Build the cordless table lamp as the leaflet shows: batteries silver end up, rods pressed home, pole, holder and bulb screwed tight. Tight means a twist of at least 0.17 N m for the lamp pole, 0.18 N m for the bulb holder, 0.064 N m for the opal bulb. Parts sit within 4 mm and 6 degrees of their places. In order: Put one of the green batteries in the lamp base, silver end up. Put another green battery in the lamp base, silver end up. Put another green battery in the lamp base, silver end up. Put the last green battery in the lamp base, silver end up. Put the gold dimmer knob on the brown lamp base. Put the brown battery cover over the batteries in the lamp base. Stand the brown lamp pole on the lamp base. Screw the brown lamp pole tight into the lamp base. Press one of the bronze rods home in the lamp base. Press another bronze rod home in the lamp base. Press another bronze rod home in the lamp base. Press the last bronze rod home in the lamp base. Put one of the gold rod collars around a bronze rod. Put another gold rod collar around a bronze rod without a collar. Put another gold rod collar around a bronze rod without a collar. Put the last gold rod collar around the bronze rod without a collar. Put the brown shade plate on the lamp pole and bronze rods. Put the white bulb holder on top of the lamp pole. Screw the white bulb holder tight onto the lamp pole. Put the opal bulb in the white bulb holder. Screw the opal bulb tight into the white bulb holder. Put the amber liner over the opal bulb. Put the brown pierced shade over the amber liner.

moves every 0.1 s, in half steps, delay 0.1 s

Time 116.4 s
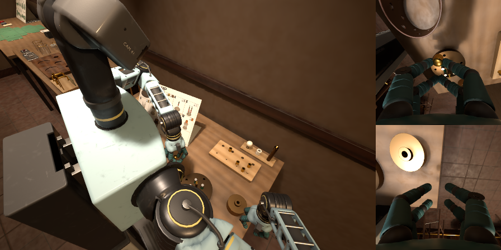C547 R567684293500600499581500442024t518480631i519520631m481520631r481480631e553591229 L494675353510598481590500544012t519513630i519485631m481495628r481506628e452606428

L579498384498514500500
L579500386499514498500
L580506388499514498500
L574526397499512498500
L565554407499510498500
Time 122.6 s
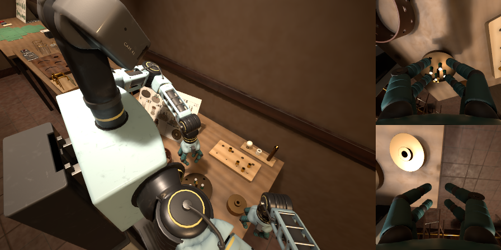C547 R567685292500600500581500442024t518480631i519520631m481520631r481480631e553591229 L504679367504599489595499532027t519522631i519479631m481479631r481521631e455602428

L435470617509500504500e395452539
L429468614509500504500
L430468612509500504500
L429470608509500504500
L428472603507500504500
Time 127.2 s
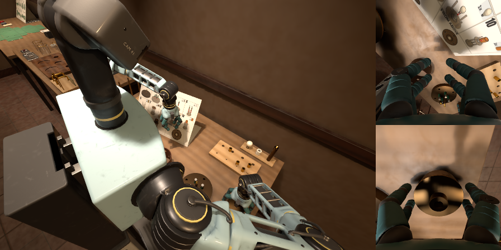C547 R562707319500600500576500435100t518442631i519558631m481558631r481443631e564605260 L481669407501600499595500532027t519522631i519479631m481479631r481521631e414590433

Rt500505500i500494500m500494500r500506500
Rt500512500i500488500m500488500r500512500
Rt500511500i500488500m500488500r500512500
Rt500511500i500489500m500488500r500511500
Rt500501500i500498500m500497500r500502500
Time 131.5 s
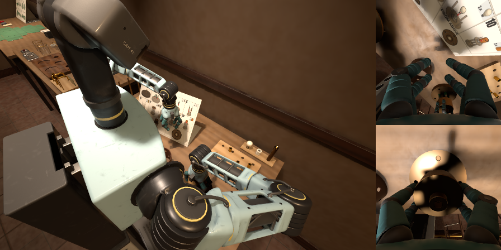C547 R515692338500600500576500435074t519456631i519545631m481543631r481456631e562611285 L481669407501600499595500532027t519522631i519479631m481479631r481521631e414590433

R499514498
R500514498
R499512498
R499512498
R499514498
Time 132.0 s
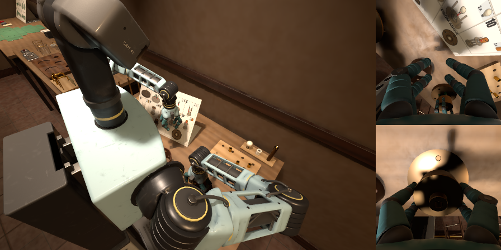C547 R515695338500600500576500435074t519456631i519545631m481543631r481456631e561612285 L481669407501600499595500532027t519522631i519479631m481479631r481521631e414590433

R500514498
R500514498
R499512498
R499514498
R499514498
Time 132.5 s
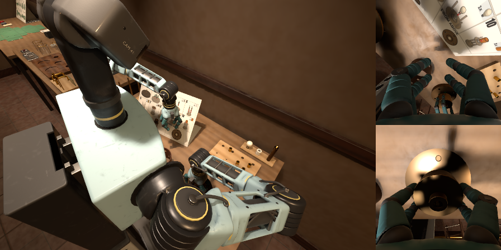C547 R515698338500600500576500435074t519456631i519545631m481543631r481456631e561613286 L481669407501600499595500532027t519522631i519479631m481479631r481521631e414590433

R499514498
R499512498
R500512498
R500514498
R500514498
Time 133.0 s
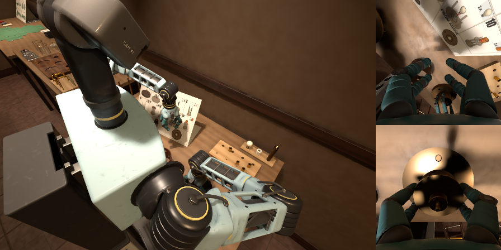C547 R515702338500600500576500435074t519456631i519545631m481543631r481456631e560615286 L481669407501600499595500532027t519522631i519479631m481479631r481521631e414590433

R499510496
R499510496
R500500498
Ri501479499m501482499r501519499
Ri501479499m501483499r501519499
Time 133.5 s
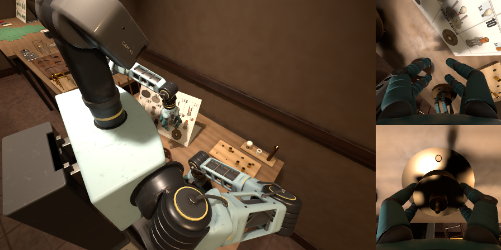C547 R515702338500600500576500435074t519456631i519545631m481543631r481456631e560615286 L480669407501600499595500532027t519522631i519479631m481479631r481521631e414590433

Ri501479499m501482499r501519499
Ri501479499m501483499r501519499
Ri501479499m501483499r501519499
R500498498i501479499m501483499r501519499
Ri501479499m501482499r501519499
Ri501479499m501483499r501519499
Ri501479499m501483499r501519499
R499500498t499508500i501486500m501489500r501512500
Rt500502500i500497500m500497500r500503500
Rt500498500i500502500m500502500r500498500
Rt500496500i500503500m500503500r500496500
Rt500494500i500506500m500508500r500493500
Rt500492500i500508500m500510500r500491500
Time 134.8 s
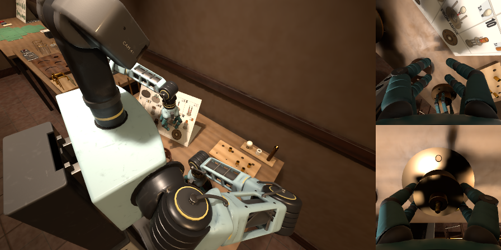C547 R515702339500600500576500435080t519452631i519548631m481546631r481453631e560615286 L481669407501600499595500532027t519522631i519479631m481479631r481521631e414590433

Rt500495500i500505500m500508500r500494500
Rm500504500
R500494498
R500474498
R502450499
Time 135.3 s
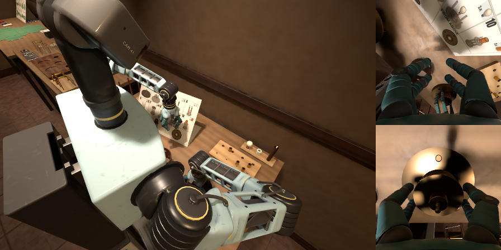C547 R515702338500600500576500435091t519446631i519554631m481554632r481446632e560615286 L481669407501600499595500532027t519522631i519479631m481479631r481521631e414590433

R502422499
R515412491
R547428477
R582454461
R603478452
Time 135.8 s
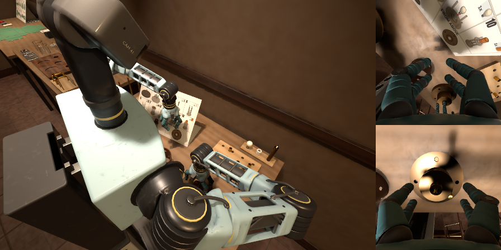C547 R520687337500600500576500435091t519446631i519554631m481554632r481446632e565606278 L480669407501600499595500532027t519522631i519479631m481479631r481521631e414590433

R606492451
R589496459
R563498471
R537498483
R517500490
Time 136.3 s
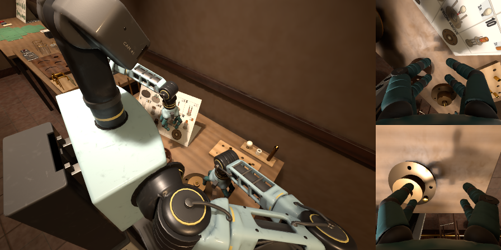C547 R539685328500600500576500435091t519446631i519554631m481554632r481446632e566600263 L481669407501600499595500532027t519522631i519479631m481479631r481521631e414590433

hold
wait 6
R498500500
hold
hold
hold
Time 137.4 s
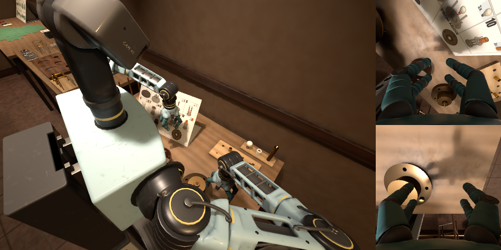C547 R540685327500600500576500435091t519446631i519554631m481554632r481446632e566600263 L481669407501600499595500532027t519522631i519479631m481479631r481521631e414590433

B500500502
B502498510
B506494525
B510491541
B513489554
B516487563
